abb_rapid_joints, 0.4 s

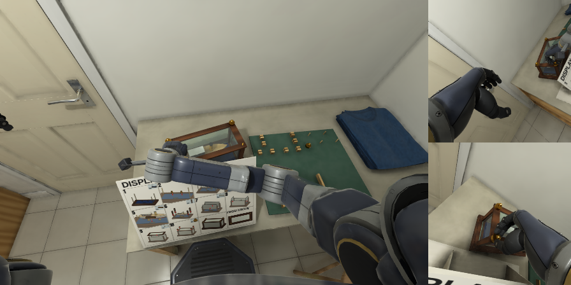R joints -8 37 -65 88 -2 -96 76, 425 86 980, -1 0 -100, 100 -9 -1, 11, tips 12 34 124, 23 60 125, 6 61 125, -10 41 62, -22 39 56. L joints 94 67 -45 101 99 -94 -28, 377 412 1259, 18 -11 -98, -85 49 -21, 66, tips 15 -6 125, 21 -87 125, 4 -87 125, -12 -88 122, -27 -89 109. Torso joints 728. Base. Head -9 56. Camera 101 -9 1576, 55 -8 -83, -15 -99 0
T_ROB_R: MoveAbsJ [-8.5,37.5,-65.1,87.8,-2.1,-96.1,75.9], vmax, fine, tool0;
T_ROB_R: g_MoveTo 11.3;
T_ROB_R: Set_thumb [11.5,34.3,123.6];
T_ROB_R: Set_index [23.4,59.8,124.6];
T_ROB_R: Set_middle [6.3,61.4,125.4];
T_ROB_R: Set_ring [-9.7,40.9,61.7];
T_ROB_R: Set_little [-21.6,39.4,56.0];
T_ROB_L: MoveAbsJ [94.3,67.3,-45.1,101.4,99.0,-94.1,-27.6], vmax, fine, tool0;
T_ROB_L: g_MoveTo 65.9;
T_ROB_L: Set_thumb [15.2,-6.4,124.8];
T_ROB_L: Set_index [21.5,-87.2,125.4];
T_ROB_L: Set_middle [4.1,-87.4,125.4];
T_ROB_L: Set_ring [-12.4,-87.7,121.6];
T_ROB_L: Set_little [-27.1,-88.7,109.3];
Set_torso [727.7];
Set_base [0.0,0.0,0.0];
Set_head [-8.5,56.5];

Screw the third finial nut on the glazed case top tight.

T_ROB_R: MoveAbsJ [-9.6,37.9,-64.5,88.0,-2.5,-97.8,77.5], vmax, fine, tool0;
T_ROB_R: g_MoveTo 20.4;
T_ROB_R: Set_thumb [12.0,29.0,123.8];
T_ROB_R: Set_index [23.3,64.9,125.1];
T_ROB_R: Set_middle [6.6,66.0,125.7];
T_ROB_R: Set_ring [-9.8,40.6,61.7];
T_ROB_R: Set_little [-21.4,39.4,56.6];
T_ROB_L: MoveAbsJ [94.4,67.3,-44.9,101.6,99.2,-94.2,-27.4], vmax, fine, tool0;
T_ROB_L: Set_index [21.5,-87.0,125.4];
T_ROB_L: Set_middle [4.1,-87.7,125.3];
T_ROB_L: Set_ring [-12.1,-88.1,121.6];
T_ROB_L: Set_little [-27.5,-89.7,109.0];
Set_base [0.0,0.2,0.0];
